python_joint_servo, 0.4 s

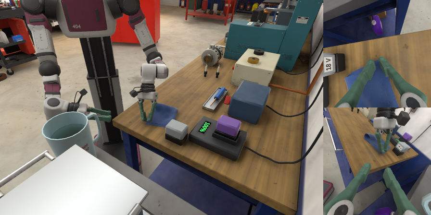R joints 28 -2 43 -107 75 -120, 457 54 935, 1 93 -37, 97 8 21, 34. L joints 10 22 95 -152 75 -33, 475 225 908, 47 -13 -87, -57 -80 -19, 10. Torso joints 875. Camera 1132 157 1453, -79 16 -59, 20 98 0
right.servo_j([0.491, -0.026, 0.743, -1.869, 1.304, -2.089])
right.gripper.move(0.034)
left.servo_j([0.169, 0.385, 1.660, -2.653, 1.317, -0.583])
left.gripper.move(0.010)
torso.move(0.875)

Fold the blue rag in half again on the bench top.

right.servo_j([0.492, -0.026, 0.741, -1.868, 1.304, -2.090])
left.servo_j([0.163, 0.375, 1.635, -2.659, 1.289, -0.597])
